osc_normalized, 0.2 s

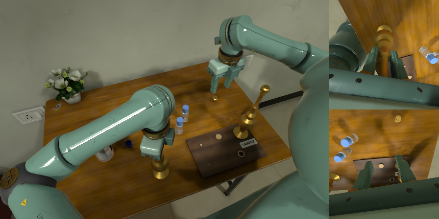R 544 -173 184, 0 0 -100, 6 -100 0, 48. L 408 116 166, 0 -1 -100, 81 -59 0, 26. Camera 169 181 678, 57 -22 -79, -38 -93 -2

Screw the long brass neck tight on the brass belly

[0.142, -0.110, -0.219, 0.001, -0.003, 0.000, 0.19, 0.001, -0.001, 0.020, 0.000, 0.000, 0.000, 0.20]
